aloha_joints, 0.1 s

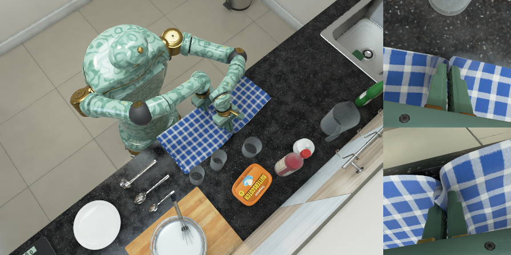R joints 133 -21 -102 77 -100 91 -112, 433 183 29, 23 1 -97, 0 100 1, 4. L joints 98 41 -65 109 109 -122 -78, 592 189 58, 44 -1 -90, -1 -100 1, 4. Torso joints 190. Camera 807 -209 1280, -26 21 -94, 64 77 -1
[1.702, 0.719, -1.130, 1.908, 1.900, -2.129, -1.356, 0.04, 2.319, -0.371, -1.783, 1.346, -1.744, 1.585, -1.954, 0.03, 0.190]

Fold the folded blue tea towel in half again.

[1.770, 0.734, -1.127, 1.890, 1.982, -2.164, -1.356, 0.05, 2.343, -0.338, -1.731, 1.357, -1.738, 1.567, -1.950, 0.00, 0.190]
